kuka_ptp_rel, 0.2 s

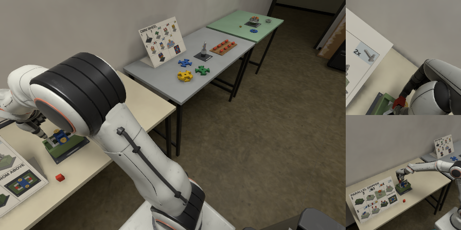R joints -16 22 99 -34 28 30, 718 168 159, 2 -2 -100, 100 0 2, 5, tips 21 48 176, 22 85 178, 10 64 89, -14 60 79, -31 59 72. Torso joints 511. Base. Camera -5 98 756, 45 -50 -74, -74 -67 0

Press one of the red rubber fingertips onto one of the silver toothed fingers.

PTP_REL {A1 0.02, A2 0.08, A3 0.11, A4 -0.12, A5 -0.21, A6 0.24}
GRIP(0.0)
